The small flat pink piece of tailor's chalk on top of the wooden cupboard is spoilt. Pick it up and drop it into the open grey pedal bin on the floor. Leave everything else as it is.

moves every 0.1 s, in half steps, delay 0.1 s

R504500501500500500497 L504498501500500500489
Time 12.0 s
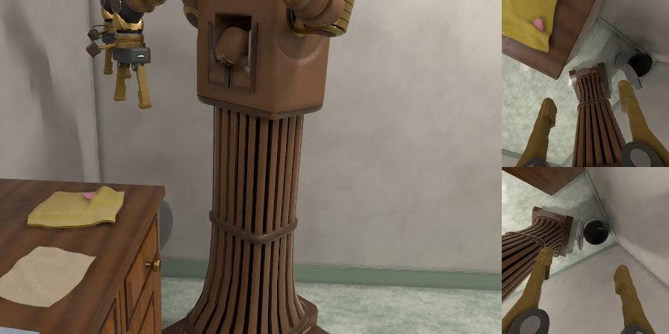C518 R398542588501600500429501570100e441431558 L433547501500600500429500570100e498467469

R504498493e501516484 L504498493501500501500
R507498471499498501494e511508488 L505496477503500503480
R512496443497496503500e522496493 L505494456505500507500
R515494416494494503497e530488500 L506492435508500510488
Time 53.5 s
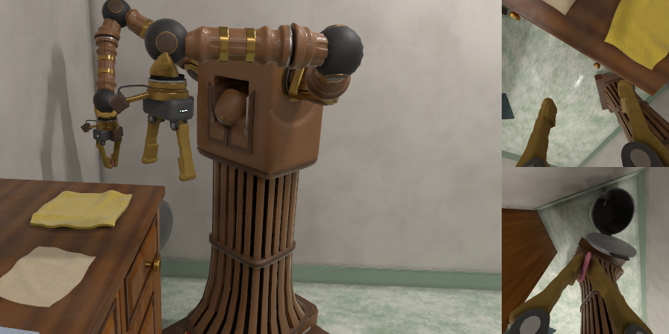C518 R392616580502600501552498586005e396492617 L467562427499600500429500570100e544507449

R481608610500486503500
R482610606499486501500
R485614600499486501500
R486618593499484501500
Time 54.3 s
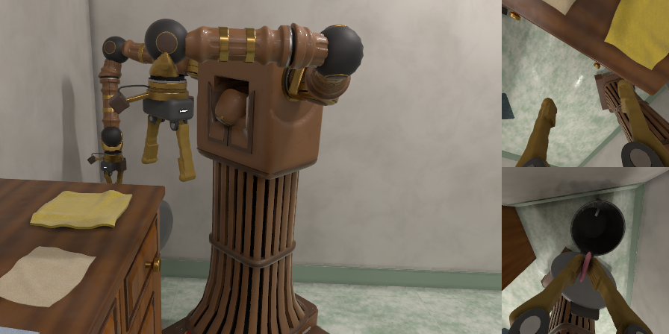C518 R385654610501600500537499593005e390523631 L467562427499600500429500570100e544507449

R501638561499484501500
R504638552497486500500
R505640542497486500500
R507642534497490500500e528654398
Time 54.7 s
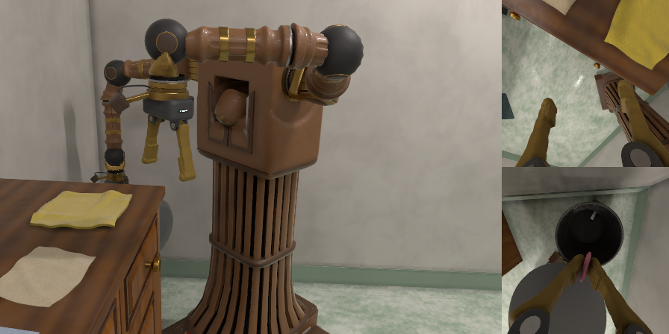C518 R383676620501600500530499595005e390542629 L467562427499600500429500570100e544507449

R511642526499492501500e548664395
R515630516
R515614508
R514590497
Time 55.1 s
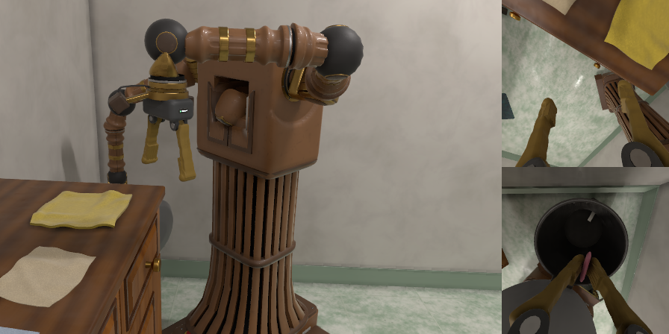C518 R382698626501600500526499596005e396566617 L467562427499600500429500570100e544507449

R514566491
R514540488
hold
hold
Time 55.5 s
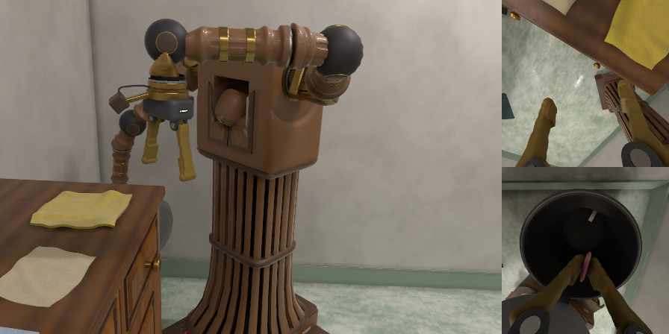C518 R383709625501600500526500597005e406582611 L467562427499600500429500570100e544507449

hold
hold
R506494503
hold
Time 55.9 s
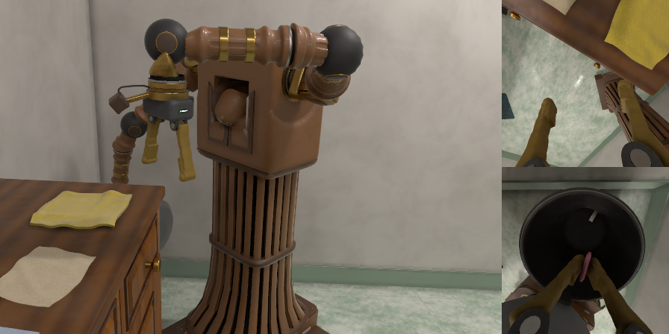C518 R384710625501600500526500597005e407584610 L467562427499600500429500570100e544507449

R506494503499500501540
R506494503499500501540
R506494503500500500540
R506494503500500500540
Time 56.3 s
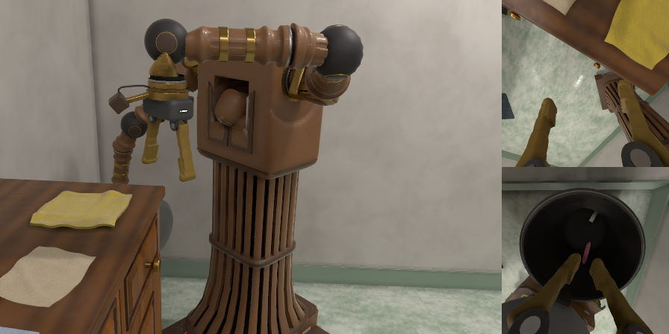C518 R383710625500600500526500597027e407584611 L467562427499600500429500570100e544507449

R507494501500500500523
hold
R506490503500500500540
R506472503
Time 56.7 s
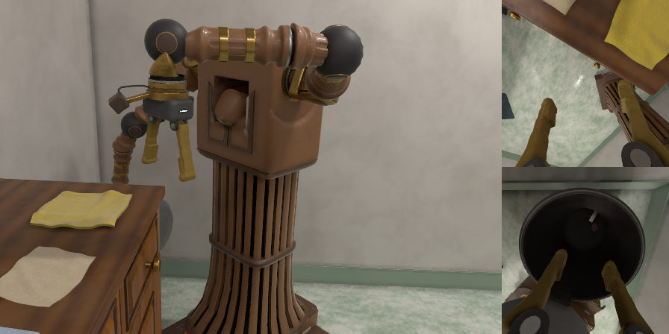C518 R384710625500600500526500597063e407584610 L467562427499600500429500570100e544507449

R504446504
R506412505e427398520
R509384505
R511368502 L504498504
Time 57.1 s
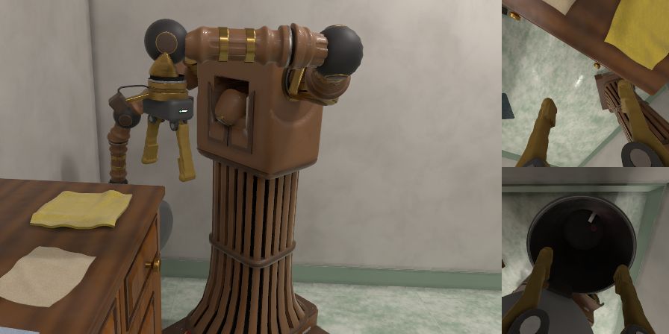C518 R383701625500600501526499597099e401576612 L467562427499600500429500570100e544507449

R514366499
R515378498497500497500
R516398501
R514422505
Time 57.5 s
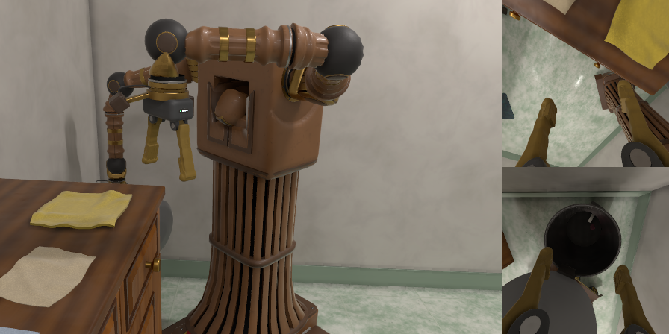C518 R382681625500600500526500597099e392553628 L467562427499600500429500570100e544507449

R513446509
R512468508
hold
hold
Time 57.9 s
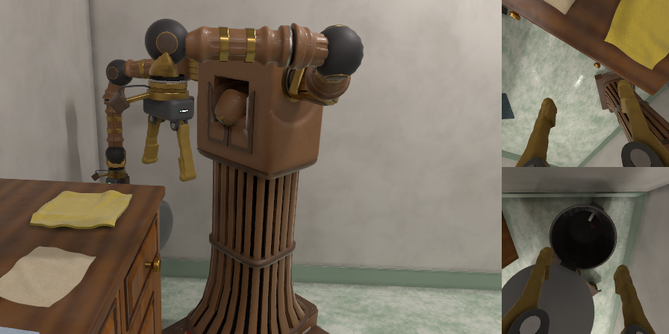C518 R382673626500600499526501597099e391542632 L467562427499600500429500570100e544507449

hold
R513498501
hold
hold
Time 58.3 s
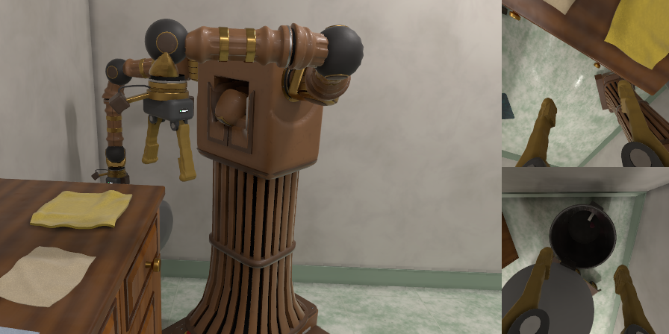C518 R382672626501600499526500597099e391542632 L467562427499600500429500570100e544507449

hold
hold
hold
hold
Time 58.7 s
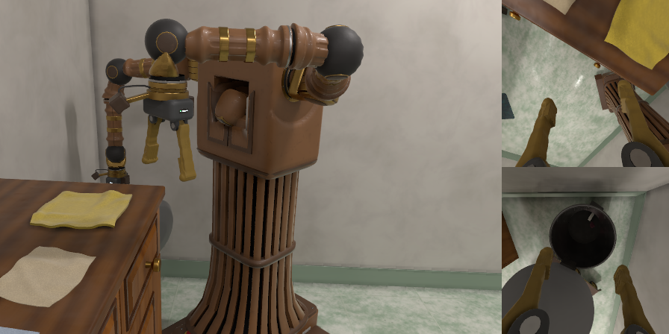C518 R382672626501600499526500597099e391541632 L467562427499600500429500570100e544507449

hold
hold
hold
hold
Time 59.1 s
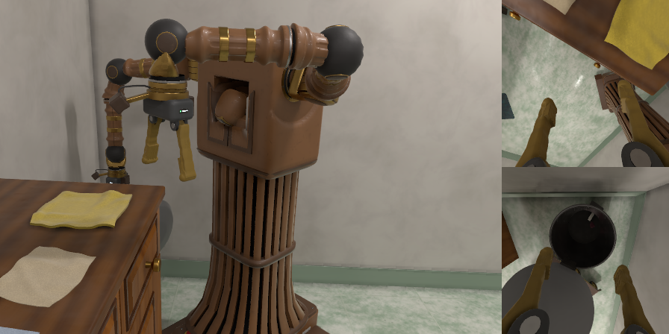C518 R382672626501600499526500597099e391541632 L467562427499600500429500570100e544507449

hold
hold
hold
hold
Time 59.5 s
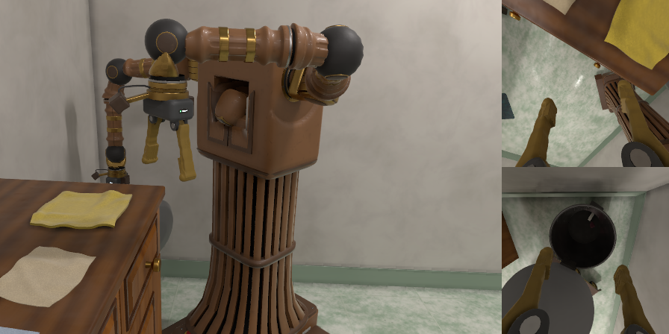C518 R382672626501600499526500597099e391541632 L467562427499600500429500570100e544507449

done
